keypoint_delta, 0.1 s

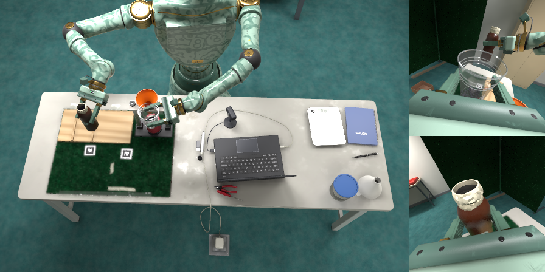R -482 1383 726, -33 34 -88, -93 1 36, 53. L -231 1402 740, -95 21 -22, -23 0 97, 66. Base. Camera 1801, 0 91 42, 100 0 0

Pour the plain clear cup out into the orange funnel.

R501500500490499504508499496 L501500500500500496498500504 B498496499
